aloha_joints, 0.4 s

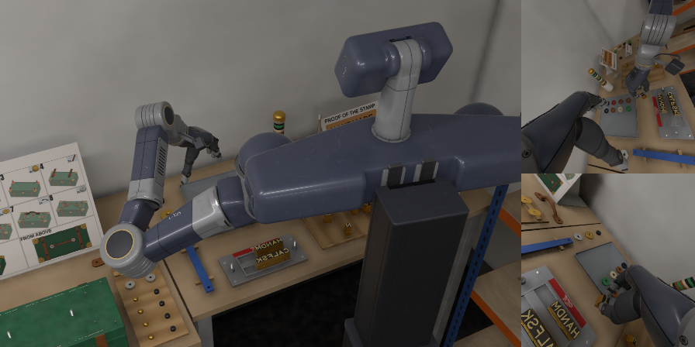R joints 4 51 -91 87 20 -65 59, 412 132 908, 0 1 -100, 83 55 0, 3, tips 15 34 124, 16 60 125, 7 45 62, -10 42 56, -22 42 51. L joints 85 69 -71 107 95 -83 -33, 403 301 1105, -1 0 -100, -63 78 0, 96, tips 15 12 123, 21 -106 124, 4 -106 125, -13 -107 122, -28 -104 102. Torso joints 685. Base. Camera -804 438 2147, 73 -17 -66, -23 -97 0
[1.491, 1.202, -1.244, 1.875, 1.657, -1.441, -0.577, 1.00, 0.015, 0.012, 0.123, 0.021, -0.106, 0.124, 0.004, -0.106, 0.125, -0.013, -0.107, 0.122, -0.028, -0.104, 0.102, 0.070, 0.890, -1.593, 1.527, 0.346, -1.138, 1.031, 0.03, 0.015, 0.034, 0.124, 0.016, 0.060, 0.125, 0.007, 0.045, 0.062, -0.010, 0.042, 0.056, -0.022, 0.042, 0.051, 0.685, 0.000, 0.000, 0.000]

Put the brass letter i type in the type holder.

[1.489, 1.203, -1.243, 1.877, 1.656, -1.440, -0.573, 1.00, 0.015, 0.012, 0.123, 0.021, -0.106, 0.124, 0.004, -0.106, 0.125, -0.013, -0.107, 0.122, -0.028, -0.104, 0.102, -0.392, 0.811, -1.443, 1.430, 0.157, -1.517, 1.522, 0.00, 0.016, 0.048, 0.120, 0.018, 0.047, 0.121, 0.007, 0.045, 0.062, -0.011, 0.043, 0.056, -0.021, 0.042, 0.051, 0.684, 0.000, 0.000, 0.000]
